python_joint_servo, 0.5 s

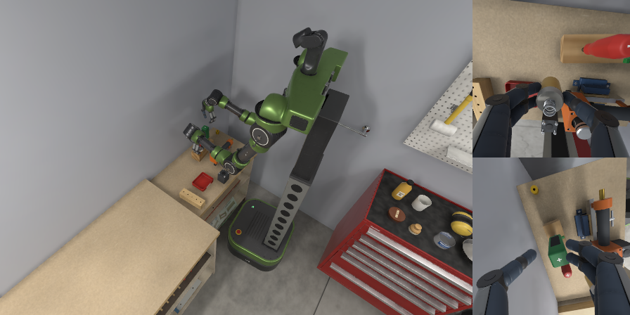R joints -9 17 94 -17 -75 -155, 625 -164 1013, 0 0 -100, -96 28 0, 45, tips 0 -32 145, 12 30 147, -12 30 146. L joints -12 17 80 40 -92 99, 555 46 927, -1 0 -100, -12 -99 0, 30, tips 0 24 145, 12 -23 146, -12 -23 146. Torso joints 751. Base. Camera -116 1002 2218, 25 -60 -76, -88 -47 8
right.servo_j([-0.162, 0.302, 1.649, -0.296, -1.314, -2.713])
right.gripper.move(0.045)
right.move_thumb(0.000, -0.032, 0.145)
right.move_index(0.012, 0.030, 0.147)
right.move_middle(-0.012, 0.030, 0.146)
left.servo_j([-0.214, 0.304, 1.394, 0.696, -1.609, 1.727])
left.gripper.move(0.030)
left.move_thumb(0.000, 0.024, 0.145)
left.move_index(0.012, -0.023, 0.146)
left.move_middle(-0.012, -0.023, 0.146)
torso.move(0.751)
base.move(0.000, 0.000, 0.000)

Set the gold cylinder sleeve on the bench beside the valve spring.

right.move_index(0.012, 0.030, 0.146)
right.move_middle(-0.012, 0.030, 0.147)
left.servo_j([-0.201, 0.379, 0.953, 0.717, -1.332, 1.475])
left.gripper.move(0.015)
left.move_thumb(0.000, 0.012, 0.142)
left.move_index(0.012, -0.013, 0.144)
left.move_middle(-0.012, -0.014, 0.144)
